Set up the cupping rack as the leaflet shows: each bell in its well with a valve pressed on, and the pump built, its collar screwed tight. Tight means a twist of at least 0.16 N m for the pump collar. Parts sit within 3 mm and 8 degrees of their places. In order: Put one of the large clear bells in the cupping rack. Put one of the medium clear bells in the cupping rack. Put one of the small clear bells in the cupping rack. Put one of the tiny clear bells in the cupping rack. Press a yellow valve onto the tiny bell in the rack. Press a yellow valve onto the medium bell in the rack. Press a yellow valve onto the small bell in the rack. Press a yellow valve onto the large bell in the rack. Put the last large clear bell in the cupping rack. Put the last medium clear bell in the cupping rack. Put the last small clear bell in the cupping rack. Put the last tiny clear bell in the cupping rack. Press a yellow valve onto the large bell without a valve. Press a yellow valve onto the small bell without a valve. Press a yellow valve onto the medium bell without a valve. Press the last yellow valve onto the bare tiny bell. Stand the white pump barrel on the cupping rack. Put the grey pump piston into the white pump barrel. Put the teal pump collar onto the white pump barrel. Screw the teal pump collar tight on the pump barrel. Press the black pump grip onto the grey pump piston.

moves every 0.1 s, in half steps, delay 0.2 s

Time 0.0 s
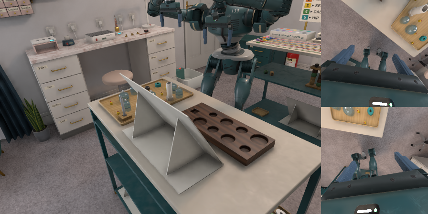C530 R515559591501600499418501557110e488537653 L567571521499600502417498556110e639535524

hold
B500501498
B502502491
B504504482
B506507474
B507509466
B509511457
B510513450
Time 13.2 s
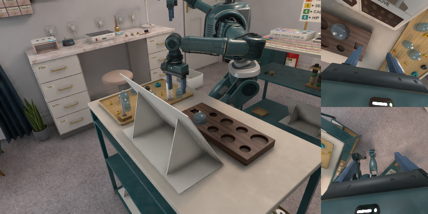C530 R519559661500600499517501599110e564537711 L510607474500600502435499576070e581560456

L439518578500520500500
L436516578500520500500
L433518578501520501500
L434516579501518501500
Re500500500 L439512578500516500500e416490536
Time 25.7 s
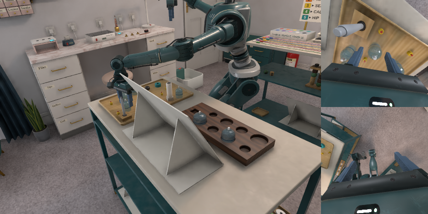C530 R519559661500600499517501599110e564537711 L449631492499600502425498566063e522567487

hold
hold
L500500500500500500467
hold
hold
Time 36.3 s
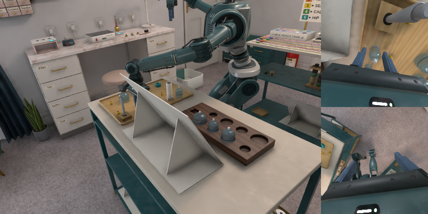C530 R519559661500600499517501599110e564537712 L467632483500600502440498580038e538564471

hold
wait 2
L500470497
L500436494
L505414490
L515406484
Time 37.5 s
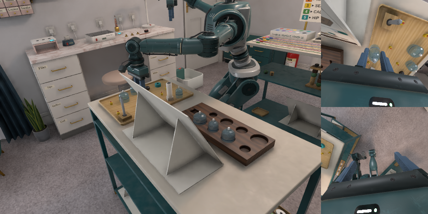C530 R519559661500600499517501599110e564537712 L474603476499600502440498580033e549557464

L565478440500470500500
L569486436501468499500
L574492432501466499500
L577500430499468499500e570512485
L578504428499468499500e567516490
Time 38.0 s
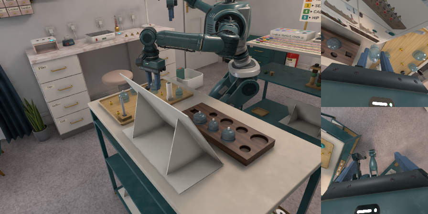C530 R519559661500600499517501599110e564537712 L495596458499600503420497560033e567557458

Re497504500 L578506428500468500500e567516493
L578504431500468500500
L579504433500468500500
L581504431499468499500
L579502433499468499500
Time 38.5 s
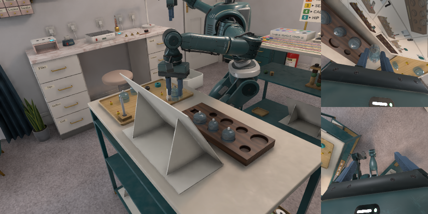C530 R519559661500600499517501599110e563538711 L516597439498600502405497532033e586560456

L579500435500468500500
Re500500500 L579500435500470500500e546486506
L581500431500470500500e541478506
L581502428499472499500
L580506427499472499500
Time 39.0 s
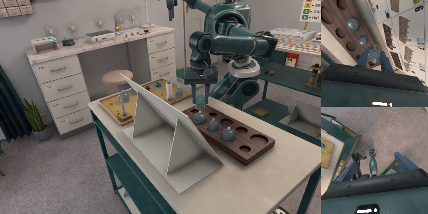C530 R519559661500600499517501599110e563537711 L535597422498600502400498506033e599559458

L577508430499470499500
L574510435500470500500
L566526445499478501500e508508500
L557548453497486500500
L545568464
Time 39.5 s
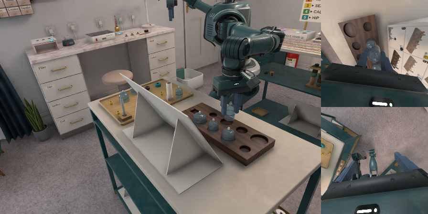C530 R519559661500600499517501599110e563538712 L556599403497600502402498479033e603558459

L532580476500498500500
L516572488
L506554497
L501530501
hold
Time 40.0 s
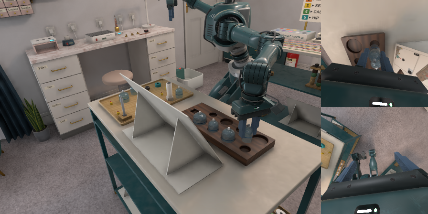C530 R519559661500600499517501599110e563538711 L565618396497600501403498474033e603562459

hold
hold
L499504501e499506499
L497510503e500508500
L496516501e497510500
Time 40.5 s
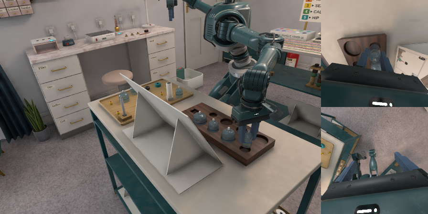C530 R519559661500600499517501599110e563538711 L565621397497600501403498474033e603563459

L499520499
L499522499
L500522500
L500520500
L500516500
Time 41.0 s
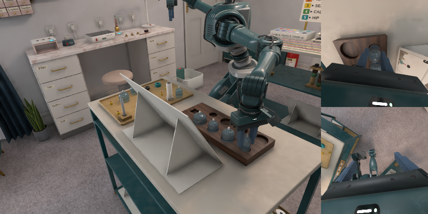C530 R519559661500600499517501599110e563538711 L564626397497600501403498474033e603565459

L500508500
L500502500
hold
hold
L500500500500500500514
L500502500500500500511
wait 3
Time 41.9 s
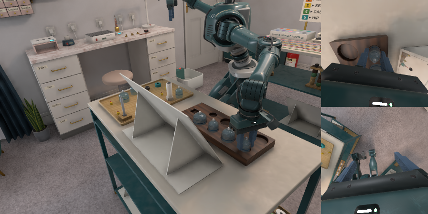C530 R519559661500600499517501599110e563538711 L564628397497600501403498474033e602566459

hold
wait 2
L500498500
L500496500
L497478500
L497452500
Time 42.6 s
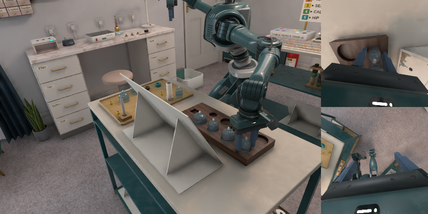C530 R519559661500600499517501599110e563538711 L564628397497600501403498474044e602566459

L490428507
L479416519e508476500
L462422535500502500500e508482500
Re503496500 L445440553500506500500e507490502
L432462565501512499500e501496501
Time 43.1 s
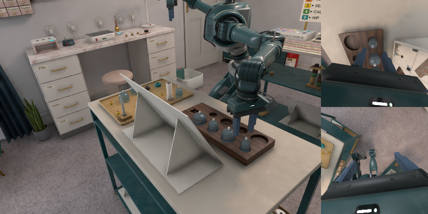C530 R519559661500600499517501599110e563538711 L559610401497600500403497475044e604560459

L426484573501520499500e497498500
L423500576500524500500e489504497
L423508576500522500500e486504497
L423510576501520501500e475502493
L425510575503520500500e469502493
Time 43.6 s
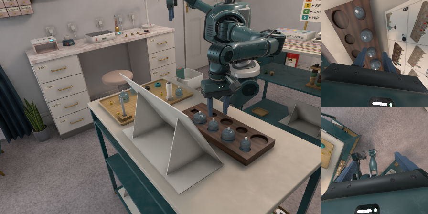C530 R519559661500600499517501599110e564537711 L540605420498600500400498492044e603560459

L423514573501522501500e462498491
L420520573500522500500e455498492
L420522573500522500500e447498492
L422518572501522501500e444498495
L425514572501522501500e439498496
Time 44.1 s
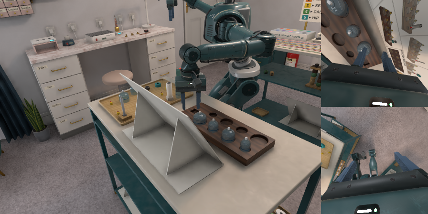C530 R519559661500600499517501599110e564537711 L519610441498600501401498512044e591560457

L422510572500522500500e434498499
L422512572500522500500
L423514573501522501500
L425516575500520500500
L422514575500520500500
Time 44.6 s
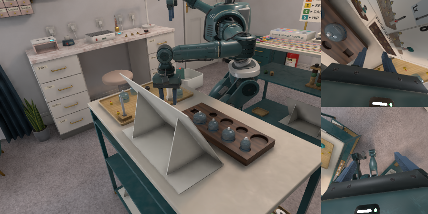C530 R519559661500600499517501599110e564537711 L498614461498600502406498533044e573559457

L420512573501520501500
L420516573501518501500
L422518575500518500500e412500534
L425516575500518500500e415498540
L426514573500516500500e420500546
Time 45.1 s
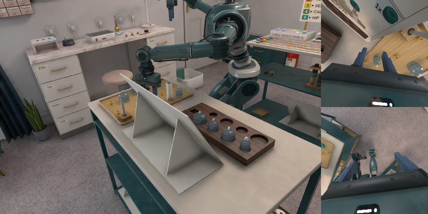C530 R519559661500600499517501599110e564537711 L477618481499600502413498550044e549559464

L423518573500514503500e421504553
L439530558500510503500
L470546530
L493544507500502500500
L499522499
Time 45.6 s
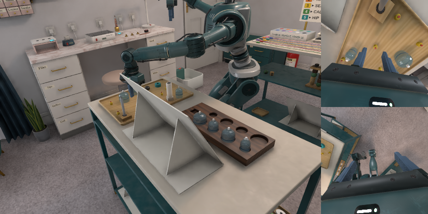C530 R519559661500600499517501599110e564537711 L461627497499600502419498559044e531561476

hold
hold
L501500499
L503510500
L504528502
L504540502
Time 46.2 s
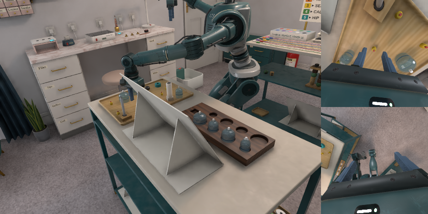C530 R519559661500600499517501599110e564537711 L461629497499600502419498559044e531562476

L503540503
L501528504
L501512501
L500502500
hold
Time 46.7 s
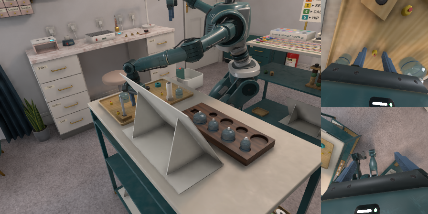C530 R519559661500600499517501599110e564537711 L461637498499600502419498559044e531565477

hold
L500500500500500500463
hold
hold
hold
hold
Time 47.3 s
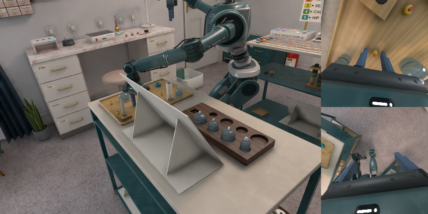C530 R519559661500600499517501599110e564537711 L461637498499600502419498559027e531565477

hold
hold
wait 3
L502470496
L507438490
L522422480
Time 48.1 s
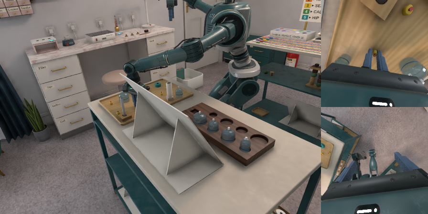C530 R519559661500600499517501599110e564537711 L462637498499600502419498559014e531564476

L541428468500498500500
L559448449500490500500
L569468434501482499500
L573482425501480499500
L573488425500482497500
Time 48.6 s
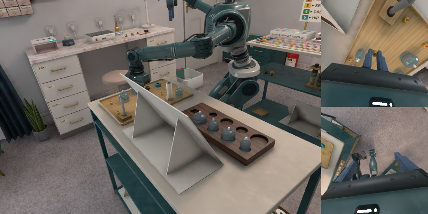C530 R519559661500600499517501599110e564537711 L472619488498600502416497555014e546559466

L574488424499482499500
L575486423500480500500
L575490423500480500500
L575492423499480499500
L575490425499480499500e574504492
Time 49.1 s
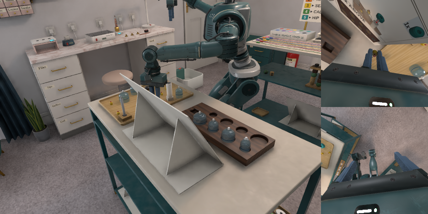C530 R519559661500600499517501599110e564537711 L492615467498600502408497538014e569558458

Re497504500 L575486428501478499500e574508495
L575488431501478499500
L574492432500478500500
L575494431499478499500
L572490431500478500500
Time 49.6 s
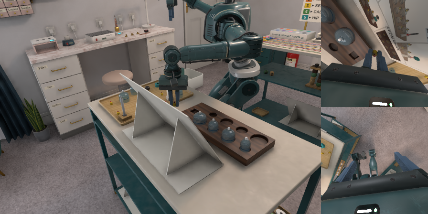C530 R519559661500600499517501599110e563538711 L512613447498600502402498519014e588559457

L572488431500480500500e548508508
L571488432499480499500
L571490432499480499500
L571490429500480500500
L574490427500480500500e525500507
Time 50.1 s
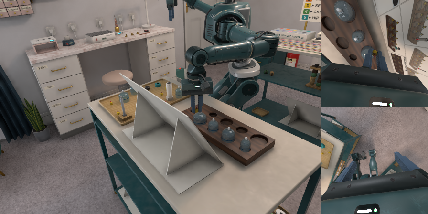C530 R519559661500600499517501599110e563538711 L532610429498600502400498499014e601560458

L577490430499482499500e522500507
L578492431499484499500e520498506
L576492432499484501500e510500502
L572492434500484500500
L562496438499488499500
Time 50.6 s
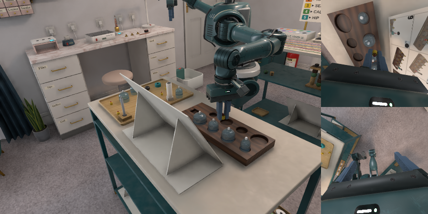C530 R519559661500600499517501599110e563538711 L552607409497600501402498482014e606560460

L540516458499494499500
L518532478
L505524490
L500508497
hold
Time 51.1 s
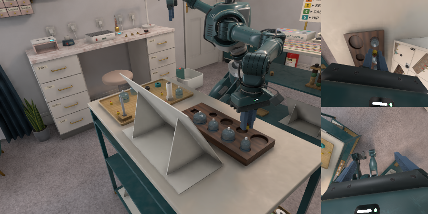C530 R519559661500600499517501599110e563538711 L564610397498600501403498474014e604560459

hold
L500506500
L500514500
L500524497
L502532496
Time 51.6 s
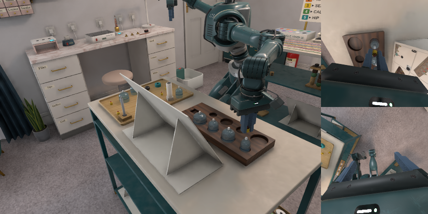C530 R519559661500600499517501599110e563538711 L564612397498600501403498475014e604560459

L500528497
L500520500
L499510501
L500506500
hold
